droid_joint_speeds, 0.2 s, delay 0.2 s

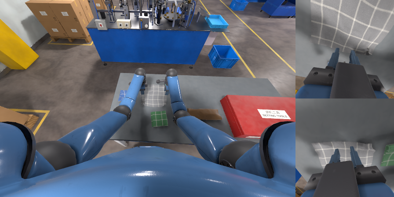R joints -5 31 72 0 -102 90, 620 -168 860, 2 1 -100, -100 -9 -2, 35. L joints -17 37 62 1 -98 -68, 627 47 858, 1 -2 -100, -100 -9 -1, 35. Torso joints 671. Base. Head 0 58. Camera 100 0 1582, 53 0 -85, 0 -100 0

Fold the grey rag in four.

[-0.01, 0.02, -0.06, 0.00, 0.04, 0.13, 0.63, 0.01, 0.05, -0.13, 0.01, 0.07, -0.15, 0.62, 0.000, 0.000, 0.000, 0.00, 0.00, 0.00]
